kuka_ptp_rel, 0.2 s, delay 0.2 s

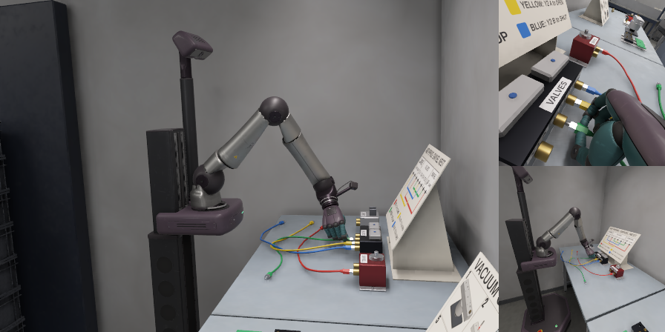R joints 8 48 31 106 97 -66 -9, 548 -2 25, 33 -4 -94, 1 -100 5, 2, tips 18 34 106, 18 56 108, 7 46 63, -10 43 56, -22 42 51. Torso joints 688. Base. Camera 602 -1560 510, -24 96 -13, 97 23 -5

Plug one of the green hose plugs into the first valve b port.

PTP_REL {A1 -0.37, A2 0.86, A3 -0.01, A4 -1.90, A5 1.27, A6 -1.14, A7 -0.37}
GRIP(0.0)
